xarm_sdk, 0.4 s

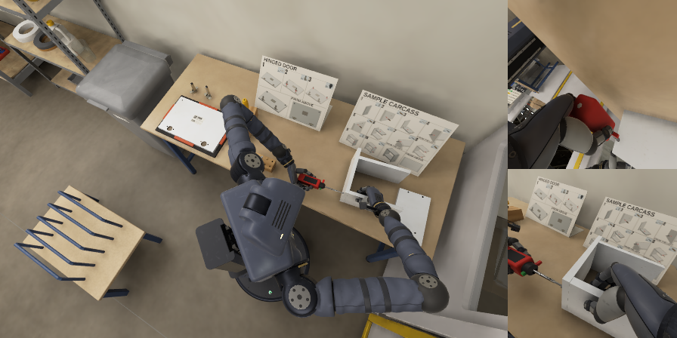R 490 25 112, -26 31 -91, 65 76 8, 9, tips 14 32 124, 20 56 125, 3 56 125, -13 54 121, -28 53 109. L 339 176 94, 70 -71 -2, 55 52 65, 26, tips 40 -28 120, 18 -74 125, 3 -65 123, -12 -65 121, -28 -67 109. Base. Camera 39 -175 1282, 5 41 -91, 92 -37 -11
right.set_servo_cartesian([489.8, 24.6, 112.4, 175.2, -23.5, 141.6])
right.set_gripper_position(80)
right.move_thumb(13.6, 32.0, 123.5)
right.move_index(20.0, 56.5, 124.9)
right.move_middle(3.1, 55.5, 124.6)
right.move_ring(-13.0, 54.4, 121.4)
right.move_little(-28.0, 53.3, 109.3)
left.set_servo_cartesian([338.9, 176.5, 94.4, 92.0, 49.5, 46.3])
left.set_gripper_position(231)
left.move_thumb(40.3, -28.3, 120.5)
left.move_index(17.8, -74.0, 125.4)
left.move_middle(3.1, -64.7, 122.7)
left.move_ring(-12.2, -65.4, 121.5)
left.move_little(-27.7, -66.7, 109.3)
base.move(0.0, 0.0, 0.0)

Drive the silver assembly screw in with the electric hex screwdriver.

right.set_servo_cartesian([477.8, 30.5, 99.4, 176.2, -24.5, 141.7])
right.set_gripper_position(0)
right.move_thumb(22.0, 79.1, 95.6)
right.move_index(19.7, 30.0, 111.3)
right.move_middle(4.7, 42.1, 117.9)
right.move_ring(-11.8, 47.5, 118.5)
right.move_little(-26.8, 50.6, 108.4)
left.set_servo_cartesian([346.8, 167.3, 97.8, 90.7, 49.6, 44.8])
left.set_gripper_position(94)
left.move_thumb(24.0, -68.3, 101.7)
left.move_index(20.0, -42.7, 115.5)
left.move_middle(4.0, -56.2, 120.8)
left.move_little(-27.6, -66.6, 109.3)
